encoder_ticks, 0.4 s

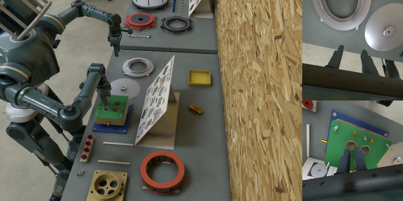R joints 81 26 -87 113 -100 90 54, 379 -40 951, 5 3 -100, -54 84 0, 13. L joints 62 78 -59 118 87 -95 38, 373 361 982, 0 0 -100, 0 -100 0, 43. Torso joints 418. Base. Camera 743 -1135 2019, -8 72 -68, 99 10 -1
2973,2339,1055,3335,906,3074,2665,13,2752,2938,1373,3390,3033,962,2479,43,418,0,0,2048

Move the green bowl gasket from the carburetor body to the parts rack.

2985,2354,1056,3333,925,3071,2478,17,2752,2938,1373,3390,3033,963,2479,43,418,0,0,2048
